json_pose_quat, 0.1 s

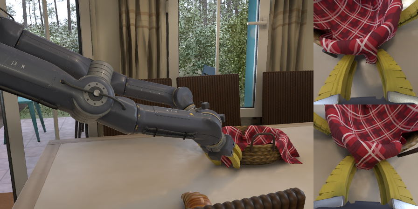R 862 22 791, 49 52 -70, 77 -64 6, 45. L 859 184 790, 46 -54 -71, -80 -60 -6, 53. Camera 503 -939 1225, 11 97 -22, 99 -12 -2
{"right": {"position": [0.862, 0.022, 0.791], "rotation": [0.139, -0.829, -0.401, -0.365], "gripper": 0.045}, "left": {"position": [0.859, 0.184, 0.790], "rotation": [0.144, 0.820, -0.425, 0.355], "gripper": 0.053}}

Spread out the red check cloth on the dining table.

{"right": {"position": [0.860, 0.023, 0.787], "rotation": [0.135, -0.828, -0.404, -0.365], "gripper": 0.035}, "left": {"position": [0.860, 0.184, 0.787], "rotation": [0.141, 0.819, -0.426, 0.357], "gripper": 0.043}}
